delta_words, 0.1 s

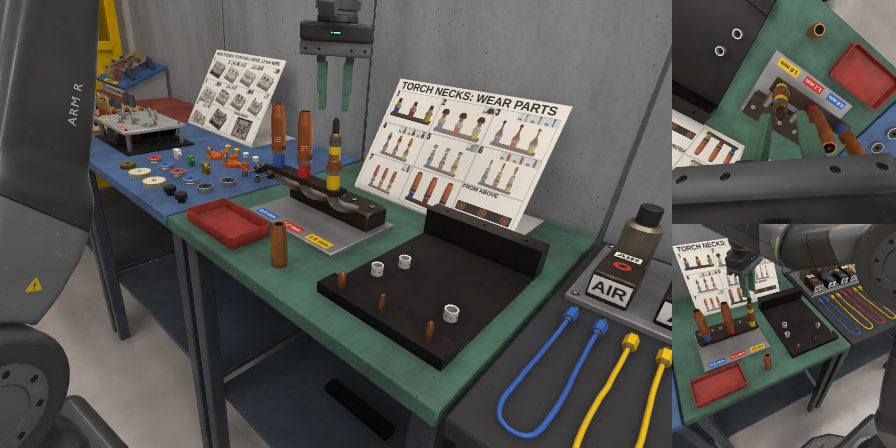R 3 126 711, 0 100 -1, -100 0 8, 26. Base. Camera 390, 2 45 89, 100 -5 0

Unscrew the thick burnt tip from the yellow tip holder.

R right 5 down 19 away 5 cw 5 B500500500
